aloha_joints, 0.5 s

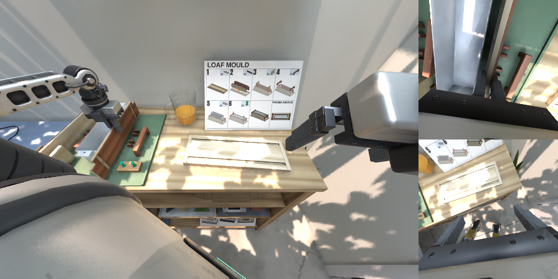R joints -38 147 77 133 -70 68 -104, 313 -58 318, 38 14 -91, 34 -94 0, 110. L joints 102 105 -111 98 -95 81 24, 274 567 89, 0 1 -100, 51 -86 0, 12. Torso joints 460. Base. Head 30 48. Camera 108 40 481, 58 34 -74, 50 -87 0
[1.787, 1.837, -1.941, 1.708, -1.655, 1.415, 0.423, 0.11, -0.655, 2.564, 1.336, 2.318, -1.215, 1.193, -1.819, 1.00, 0.460, 0.000, 0.000, 0.000, 0.525, 0.838]

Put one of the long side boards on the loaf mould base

[1.833, 1.849, -1.926, 1.718, -1.662, 1.478, 0.420, 0.00, -0.654, 2.563, 1.337, 2.317, -1.213, 1.194, -1.821, 1.00, 0.459, 0.000, 0.000, 0.000, 0.525, 0.838]
